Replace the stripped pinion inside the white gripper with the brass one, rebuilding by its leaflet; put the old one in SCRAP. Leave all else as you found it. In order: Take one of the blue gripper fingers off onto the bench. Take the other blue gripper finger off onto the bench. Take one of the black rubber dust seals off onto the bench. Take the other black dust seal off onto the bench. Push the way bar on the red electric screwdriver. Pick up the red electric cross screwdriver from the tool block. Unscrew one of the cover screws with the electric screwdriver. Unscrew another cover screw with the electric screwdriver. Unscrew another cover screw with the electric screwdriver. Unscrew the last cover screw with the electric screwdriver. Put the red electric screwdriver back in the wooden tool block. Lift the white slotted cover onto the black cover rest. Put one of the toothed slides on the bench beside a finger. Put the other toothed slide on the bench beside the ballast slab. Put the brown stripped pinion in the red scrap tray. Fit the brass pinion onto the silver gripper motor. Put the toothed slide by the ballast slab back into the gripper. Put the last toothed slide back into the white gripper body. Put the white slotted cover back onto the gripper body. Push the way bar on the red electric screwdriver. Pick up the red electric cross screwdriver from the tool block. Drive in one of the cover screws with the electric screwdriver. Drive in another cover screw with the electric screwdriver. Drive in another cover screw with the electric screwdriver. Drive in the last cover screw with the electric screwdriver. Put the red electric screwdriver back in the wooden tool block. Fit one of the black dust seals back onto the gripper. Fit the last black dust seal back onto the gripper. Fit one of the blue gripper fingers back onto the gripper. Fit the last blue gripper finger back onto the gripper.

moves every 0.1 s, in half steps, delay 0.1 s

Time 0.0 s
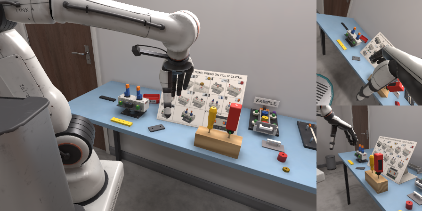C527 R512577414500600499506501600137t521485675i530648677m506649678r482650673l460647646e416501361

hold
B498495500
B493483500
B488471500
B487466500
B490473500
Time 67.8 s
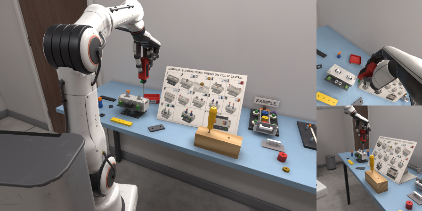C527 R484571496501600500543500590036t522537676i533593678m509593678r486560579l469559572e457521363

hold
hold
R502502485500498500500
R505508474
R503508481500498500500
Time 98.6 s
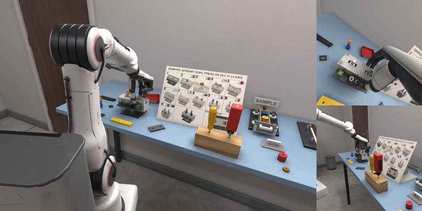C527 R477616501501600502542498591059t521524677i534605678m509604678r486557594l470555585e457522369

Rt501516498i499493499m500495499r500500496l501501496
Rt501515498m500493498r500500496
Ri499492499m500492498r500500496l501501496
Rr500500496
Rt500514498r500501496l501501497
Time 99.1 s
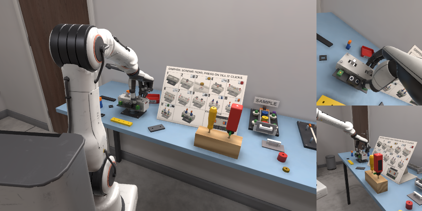C527 R477616501501600502542498591055t522528676i534604678m509604678r486557588l470557580e457522369

Rr500501496l500501497
hold
R501496498501500503500r499501496l500501497
R501490498502500504500
R503486499504500505500r499501497l500501497
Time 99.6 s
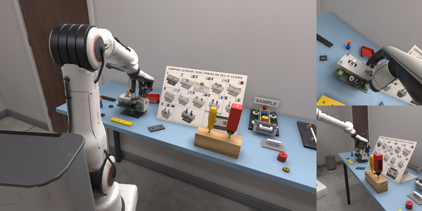C527 R477616501499600502542498591055t521528676i534604678m509604678r486558583l470558575e457522369

R504486498503500507500
R504490498t501515498r500502498l500501498
R501494498501500503500
hold
hold
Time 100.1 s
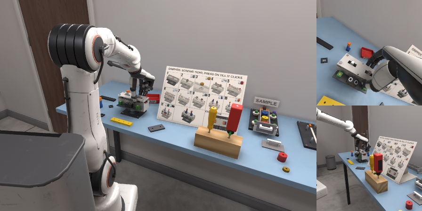C527 R477614501496600504542498591055t521527677i533604678m509604677r486560580l469560572e457521368

R498488499499500494500
R497478498496500491500
R497466498497500493500
R500464500
R494460506
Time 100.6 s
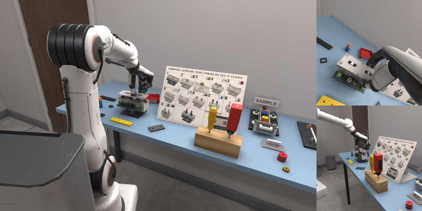C527 R477608501500600502542498591055t521527677i533604678m509604677r486560580l469560572e457521367

R485466512
R462474530
R440484549
R425498561
R423506565500500500500
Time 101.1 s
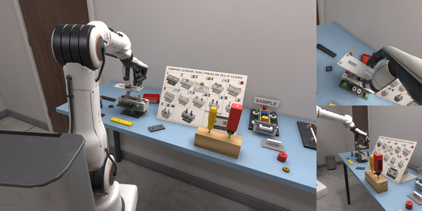C527 R465602511501600502542498591055t521527677i533604678m509604677r486560580l469560572e456522376

R423514565
R424518563
R424526563
R427530562502500501500
R429536559
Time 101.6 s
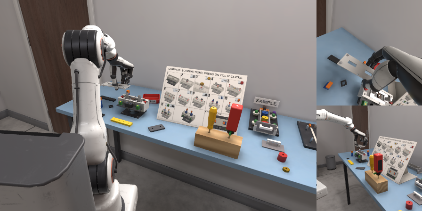C527 R446607528501600501543499590055t521527677i533604678m509604677r486560580l469560572e452527392

R433544557
R438554553
R445564545
R460572533
R477574521
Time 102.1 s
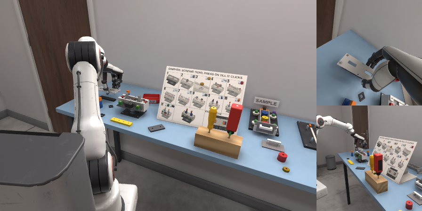C527 R429622543501600501543499590055t521527677i533604678m509604677r486560580l469560572e444537410

R490562508
R500546500
R504528498
R504516498502502501500
R504506498
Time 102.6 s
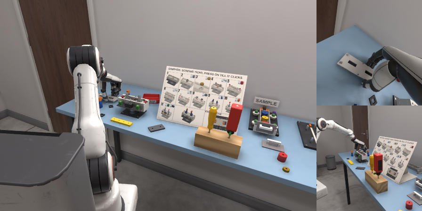C527 R427636545501600502543498590055t521527677i533604678m509604677r486560580l469560572e441542415

hold
hold
R502502497
R502500497
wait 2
Rt501508499i500496499m500497499
Rt499500500i500499500m500499500
Rt500499500i500501500m500501500
Rt500498500i500502500m500501500
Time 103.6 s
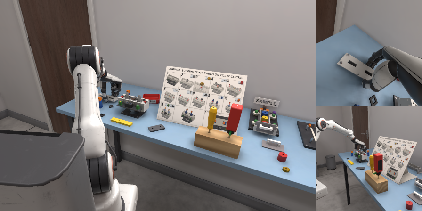C527 R427636545500600502543498590057t521527677i534604678m509605678r486560580l469560572e441542415

Rt500498500i500502500m500502500
Rt500497500i500503500m500503500
Rt500491500i500508500m500509500r500500504l501498504
Rt500490500m500507500r500498505l500498504
Rt500490500r500496506l501497508
Rt501493500r500498508l500499505
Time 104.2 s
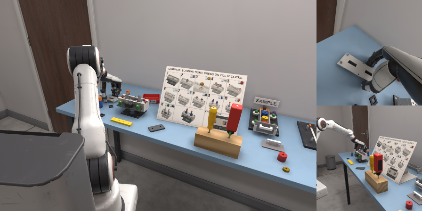C527 R427636545501600502543498590073t521519676i534613678m509614678r486559584l469558576e441542415

Rl500500505
Rr500501505l500500502
Rt500499500r500500503l501500502
Rr500500503l501500502
Rt500500501l501500502
Rt500501500l500499502
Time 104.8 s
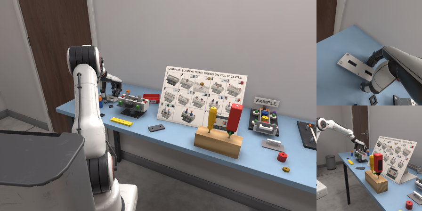C527 R427636545501600502543498590077t522516677i534614678m509614678r486557593l470557583e441542415

hold
R503492499t500502500l500499501
R503480499
R501462498t500502500l501500500
R501446498
R501442498
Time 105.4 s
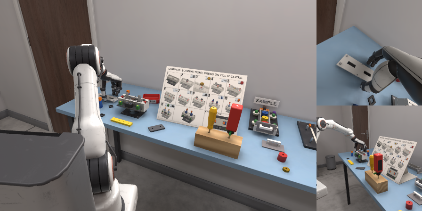C527 R427632545501600502543498590075t522518677i534614678m509614678r486557594l469555585e441541415

R501452498
R501470498
R501486498
hold
hold
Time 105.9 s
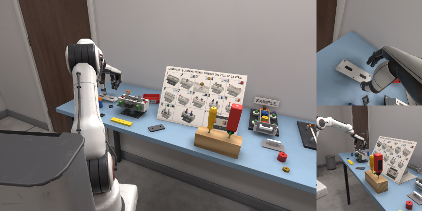C527 R427622545501600502543498590075t522518677i534614678m509614678r486557594l470556584e442540413

hold
Rt500497501i499505501m499493498
Rt499486502i495517502m498475484
Rt500476501i493523501m498456459
Rt500472498i492526498m500457440
Rt500480497i492518496m501478450
Rm502492471
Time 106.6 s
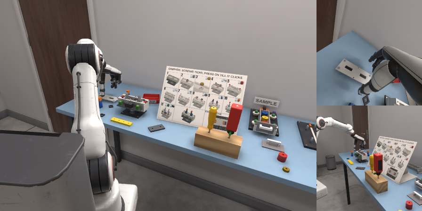C527 R427622545501600502543498590088t521495678i527639679m507569636r486557594l470556584e442540413

Ri497503499m501499488
hold
R504496498500498500500t500502501i500497501m500500498
R504492498500496500500t500507501i500493501
R504486498500492500500t500513501i500488501
